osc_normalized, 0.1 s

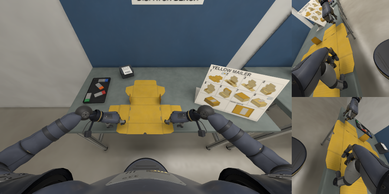R 373 -174 39, 1 7 -100, 21 98 7, 29, tips 16 16 107, 16 77 108, 6 44 74, -10 40 66, -21 39 60. L 370 183 39, 1 -7 -100, -21 98 -7, 30, tips 16 -16 107, 16 -77 107, 6 -44 74, -10 -40 66, -21 -39 59. Base. Head 0 52. Camera 126 0 646, 62 0 -78, 0 -100 0

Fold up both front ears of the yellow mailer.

[0.004, 0.006, -0.074, 0.000, 0.000, 0.000, 0.39, 0.000, 0.000, 0.000, 0.000, 0.000, 0.000, 0.000, 0.000, 0.000, 0.000, 0.000, 0.000, 0.000, 0.000, 0.000, 0.011, 0.006, -0.074, 0.000, 0.000, 0.000, 0.38, 0.000, 0.000, 0.000, 0.000, 0.000, 0.000, 0.000, 0.000, 0.000, 0.000, 0.000, 0.000, 0.000, 0.000, 0.000, 0.000, 0.000, 0.000, 0.000, 0.000]
